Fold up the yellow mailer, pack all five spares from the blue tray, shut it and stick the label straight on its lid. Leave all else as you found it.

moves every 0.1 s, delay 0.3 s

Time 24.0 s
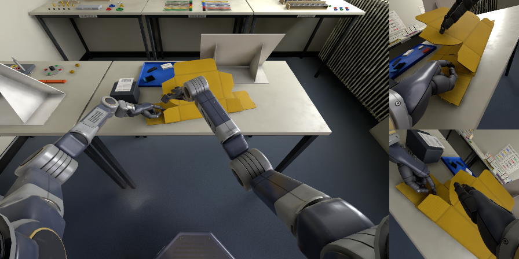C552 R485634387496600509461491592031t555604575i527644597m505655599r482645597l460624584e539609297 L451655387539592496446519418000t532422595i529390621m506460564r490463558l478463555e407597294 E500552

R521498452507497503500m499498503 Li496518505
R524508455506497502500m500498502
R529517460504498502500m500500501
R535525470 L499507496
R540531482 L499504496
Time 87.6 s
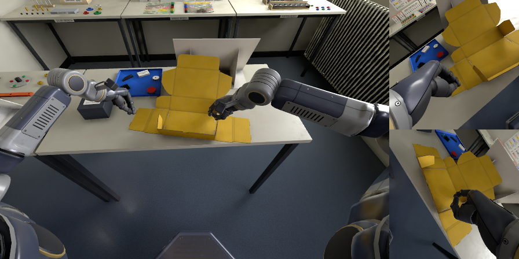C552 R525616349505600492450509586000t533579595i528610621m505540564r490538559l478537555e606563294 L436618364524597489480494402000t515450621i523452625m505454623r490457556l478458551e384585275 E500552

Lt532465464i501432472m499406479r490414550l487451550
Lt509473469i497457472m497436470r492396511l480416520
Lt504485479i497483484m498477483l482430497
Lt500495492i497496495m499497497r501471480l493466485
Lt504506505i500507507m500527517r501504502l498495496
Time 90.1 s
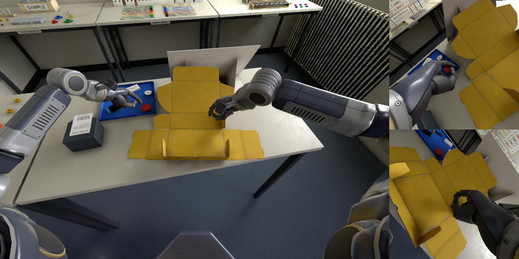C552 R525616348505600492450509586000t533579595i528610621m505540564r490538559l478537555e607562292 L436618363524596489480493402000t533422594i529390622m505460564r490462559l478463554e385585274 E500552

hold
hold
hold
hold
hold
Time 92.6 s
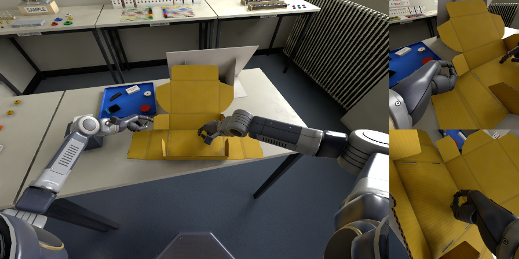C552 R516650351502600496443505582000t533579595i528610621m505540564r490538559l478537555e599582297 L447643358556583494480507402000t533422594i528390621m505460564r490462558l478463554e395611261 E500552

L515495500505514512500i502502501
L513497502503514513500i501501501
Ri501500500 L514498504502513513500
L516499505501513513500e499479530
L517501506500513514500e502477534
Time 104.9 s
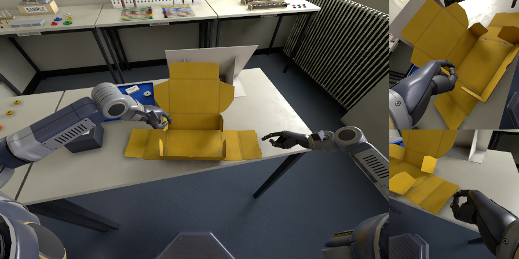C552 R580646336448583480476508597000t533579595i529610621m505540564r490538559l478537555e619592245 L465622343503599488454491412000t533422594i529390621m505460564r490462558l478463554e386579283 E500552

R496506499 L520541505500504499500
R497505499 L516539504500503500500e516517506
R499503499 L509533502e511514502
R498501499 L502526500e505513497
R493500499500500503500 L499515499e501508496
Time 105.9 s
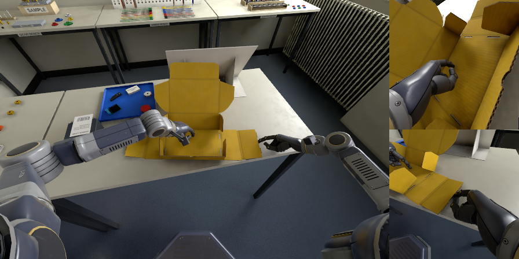C552 R576652337446582480476507597000t533579595i528610621m505540564r490538559l478537555e617596247 L485650350496600495442494419000t533422594i529389620m505460564r490462558l478463554e402591295 E500552

R486471500500500500500e507487500 Li499501501
R483470500500500498500e509483502
R479471500500500497500e509481504
R477472500500500496500
R475474500500499494500
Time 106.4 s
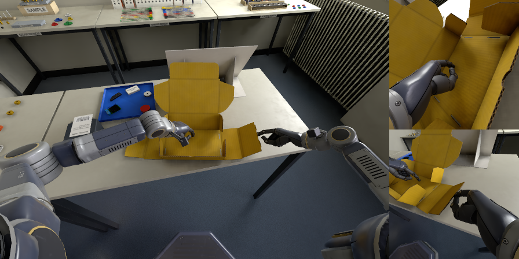C552 R569640337439577481476505597000t533579595i528610622m505540564r490538559l478537555e618594246 L485650350497600496441495419000t533422594i529390621m505460564r490462558l478463554e401591294 E500552

R472477500500499492500i502501499
R469480500500500492500e507469521
R468482500500500492500e504469525
R467485500500500491500e500470530
R465488501500500490500e496468536
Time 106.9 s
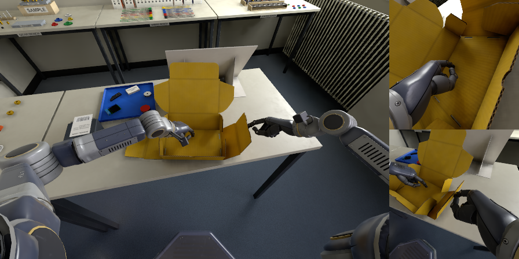C552 R557627337447583480476507597000t533579595i528610621m505540564r490538559l478537555e622582251 L485650350497600496441495419000t533422594i529390621m505460564r490462558l478463554e401591294 E500552

R464492501500500489500i501499501
R466495501500500489500i500499501
R479498500500500493500
hold
hold
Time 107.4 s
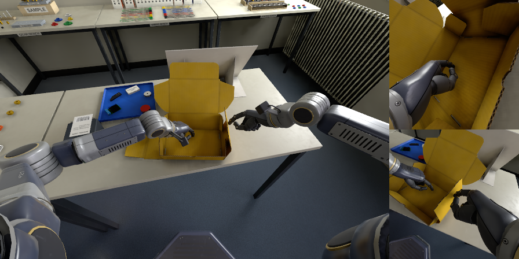C552 R540620338463591481478512597000t533579595i530610621m505540564r490538559l478537555e622564269 L485650350497600496441495419000t533422594i529390621m505460564r490462558l478463554e401591294 E500552

R501500500
hold
hold
R523502500 Li500502501
R547504500e513503466
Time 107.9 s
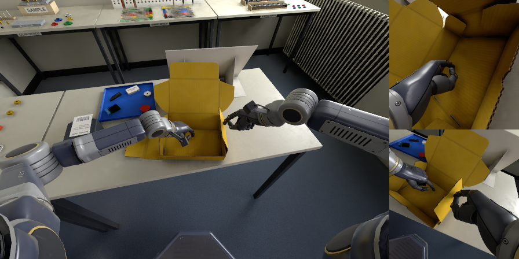C552 R535619338469593481479513597000t533579595i529610621m505540564r490538559l478537555e619560275 L485650350497600496441495419000t533422594i529390621m505460564r490462558l478463554e401591294 E500552

R554510499
R551515499499500498500 L499503499
R547508500499500494500e505500479 L498491499
R540495500500499490500e503485488 L495475499
R522482500500499488500i499500500e500473500 L486458495498497501500e498488504
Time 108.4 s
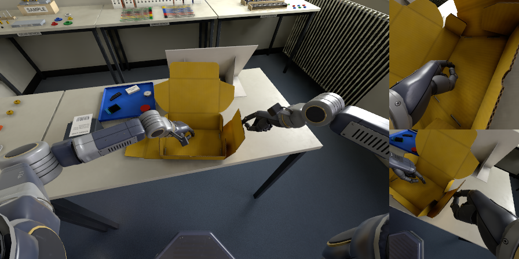C552 R553622338469593481479513597000t533579595i529610622m505540564r490538559l478537555e624562263 L485650350497600496441495419000t533422594i529390621m505460564r490462558l478463554e401591294 E500552

R502474499500500488500 L475451490499494500500i500499499e480476494
R485472501500500489500 L465452487500492499500
R474476504501498491500 L459457486499490499500
R463487506502494494500 L455471485497487495500
R456497508504490496500 L452484484495484492500e471501456
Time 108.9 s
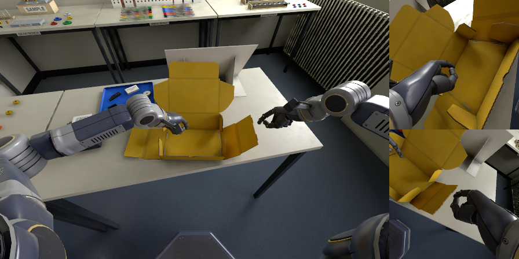C552 R567617337485597480481517597000t533579595i529609622m505540564r490538559l478537555e624553257 L479634347496600493445492417000t533422594i529392622m505460564r490462558l478463554e396583293 E500552

R450505508505487497500 L450495482494481489500e474508447
R447511507506486497500 L449502481494479488500e480514442
R447515507506486498500 L450507482494480488500e487517442
R450518507505486499500 L452511484494482489500e494517446
R456527507504489499500 L456521488495486491500e501518454
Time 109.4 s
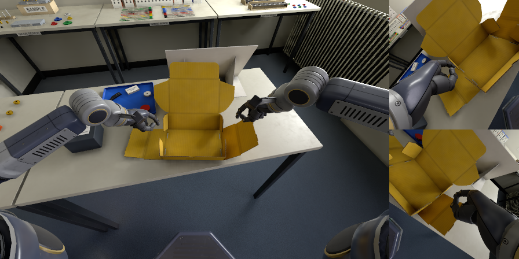C552 R545613342500599485467514593000t533579595i528609622m505540564r490538559l478537555e617547276 L453621338513598487473491404000t533422594i529390621m505460564r490462558l478463554e381581272 E500552

R462536507502492500500 L461532492496490493500e506519462
R466543507501494501500 L464540494497492495500e509519470
R470546506501495501500 L467542495498494497500e510518477
R478542504501496500500 L476536496499496496500e509515485
R487537502 L486527497499498495500
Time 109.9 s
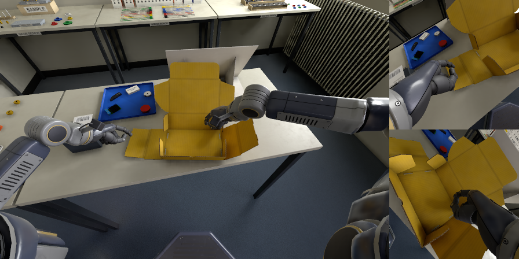C552 R520628347505600492448509585000t533579595i528609622m505540564r490538559l478537555e604555297 L429633332535593485498485401000t533422594i529390621m505460564r490462558l478463554e379591243 E500552

R495532501 L494519498500499495500
R500528500 L501513499500499494500
R501516499 L503506499
hold
R502508499
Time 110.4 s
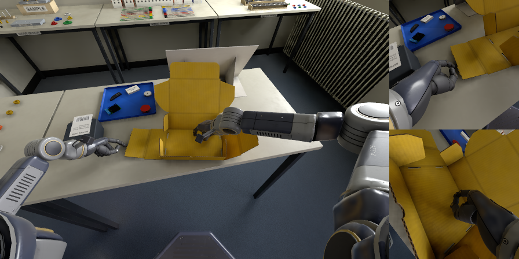C552 R511649349505600493444509583000t533579595i528610622m505540564r490538559l478537555e593569304 L420649330544589485502483402000t533422594i529390621m505460564r490462558l478463554e384599235 E500552

Ri501498501
hold
R502507498497500497500
Ri500498500 L500500500
L500501501i500499500
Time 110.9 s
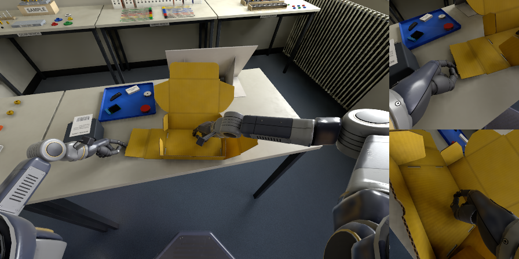C552 R510650350502600496444505583000t533579595i529611621m505540564r490538559l478537555e594573304 L421650331546588486502483402000t533422594i529391621m505460564r490462558l478463554e385601236 E500552

R501507499
Ri500497501e493495506
Ri500497502
hold
Ri500497502 L502500500500500496500
Ri501498501 L506501499500501488500
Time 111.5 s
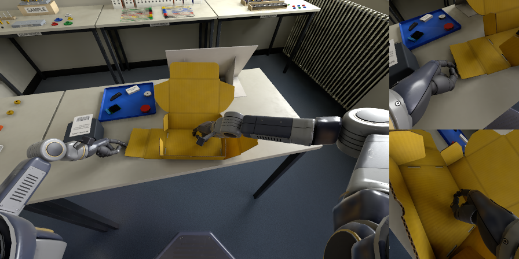C552 R510650350502600496444505583000t533579595i529610620m505540564r490538559l478537555e594572304 L420650331546588486502483401000t533422594i529390621m505460564r490462558l478463554e385601236 E500552

Ri501498501 L508499499499500484500
L509495500499500486500i500501500
L510487500500500490500
L511479500500500495500e497495500
L512473500e492489501
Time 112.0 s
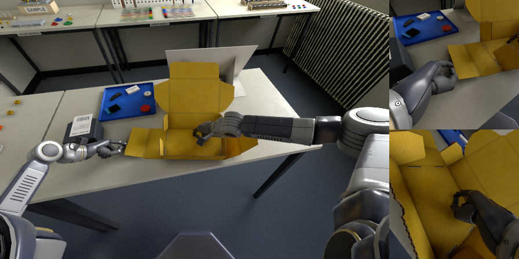C552 R510650350502600496444504583000t533579595i529610621m505540564r490538559l478537555e594572304 L424649331560578485499482402000t533422594i528389621m505460564r490462558l478463554e387604235 E500552

L515471499500501501500e491488503
L518470499500501503500
L522471500500500504500i501500501
L525474500500500505500
L527476500500501506500i502501500
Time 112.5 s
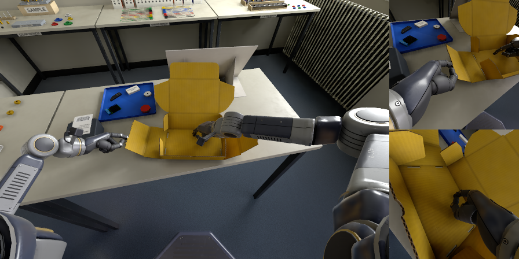C552 R510650350502600496444504583000t533579595i529610622m505540564r490538559l478537555e594572304 L429638331565575485498483402000t533422594i528390621m505460564r490462558l478463554e385602235 E500552

L529479500500501508500i502499499e489482521
L532482499500500509500e490481526
L534486499500500509500i502501500e493483532
L535488500500500509500e496484538
L536491500500501510500i501502501
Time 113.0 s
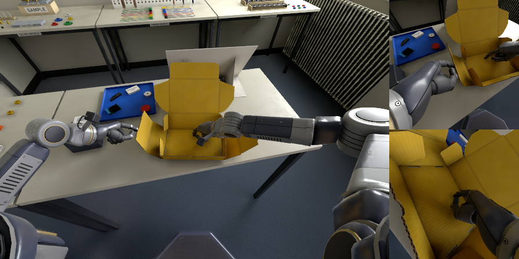C552 R510650350502600496444504583000t533579595i529610622m505540564r490538559l478537555e594572304 L444623331554583485500482402000t533422594i529389621m505460564r490462558l478463554e380594243 E500552

Ri500498500 L536496499500501511500i500502501
L528498500500500509500
L514499500
Ri500497501 L503500499500500501500
hold
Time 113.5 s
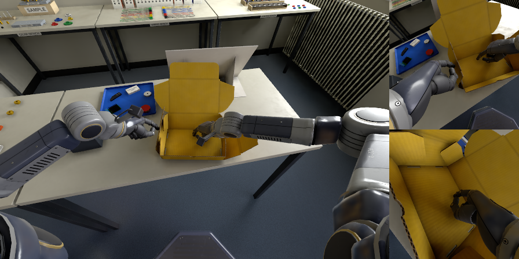C552 R510650350502600496444504583000t533579595i529610621m505540564r490538559l478537555e594572304 L461619330539591485503483401000t533422594i530390621m505460564r490462558l478463554e379585266 E500552

Ri500497501
hold
Li499500500
L501501500
Ri500498502
hold
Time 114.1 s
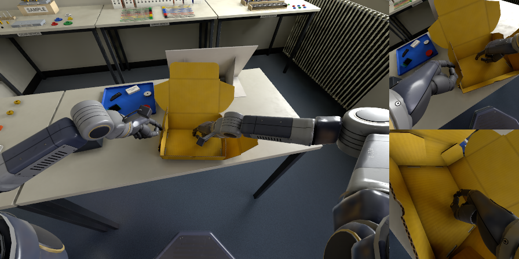C552 R510650350502600496444504583000t533579595i529610620m505540564r490538559l478537555e594572304 L464619330535593486504483401000t533422594i529391622m505460564r490462558l478463554e381584271 E500552

Ri500497502
Ri500496502 Li501500500
L496501501
R502506498 L476502501e491497478
R502502498i501498501 L455504500e486497459
R501490498 L447512500e489503453
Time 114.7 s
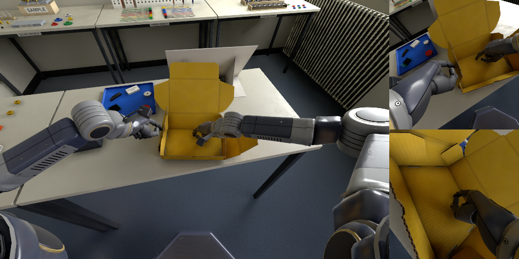C552 R510650350502600496444504583000t533579595i529610621m505540564r490538559l478537555e594572304 L464619330535593486504483401000t533422594i528390621m505460564r490462558l478463554e381584271 E500552

R502474498i500498500 L450519499e495506458
R508461501499502498500i499499500 L459515499500500502500
R516455502499505499500i499501499 L469506498500500505500
R524454504499508500500e515471490 L478496499500500507500e499497496
R529455506500510500500i500502499e516470487 L483489500501501508500e495485500
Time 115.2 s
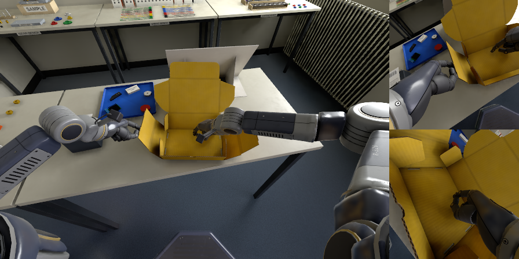C552 R511645349504600494444507583000t533579595i530608623m505540564r490538559l478537555e595567303 L443624330536592485504483402000t533422594i529390621m505460564r490462558l478463554e377584250 E500552

R527464506501512500500e513476487 L486489502504505507500
R521475505502514501500 L488492504507511505500
R514489503504516501500 L490497506511518502500
R510500502506518501500 L491501508514524500500
R508506501506518501500 L492503508516527499500
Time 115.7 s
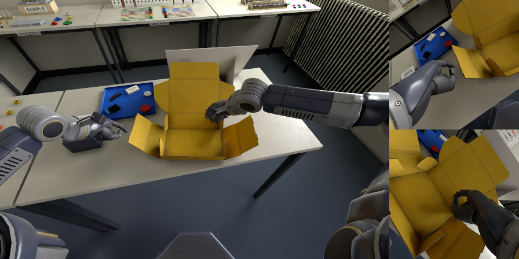C552 R521623352504600494456507589000t533579595i529610621m505540564r490538559l478537555e602553297 L430623330525596486504485401000t533422594i529390621m505460564r490462558l478463554e374580245 E500552

R507507501507518501500 L493504509516527498500
R507506501507518501500 L492504509516527498500
R507505501506517501500e494509506 L493503508515525499500e509518505
R504503501504511501500e495504505 L496501505510516500500e505509505
hold
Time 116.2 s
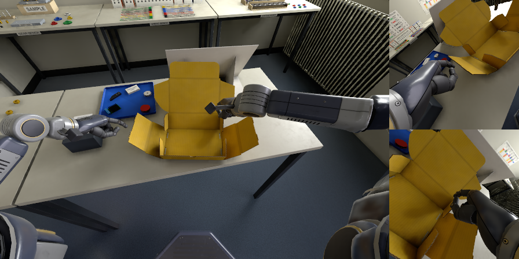C552 R529620354500600504490496599000t533579595i529610621m505540564r490538559l478537555e603554297 L425623336522598502460511409000t533422594i529390621m505460564r490462558l478463554e377588239 E500552

hold
hold
hold
R501500499
L500499498
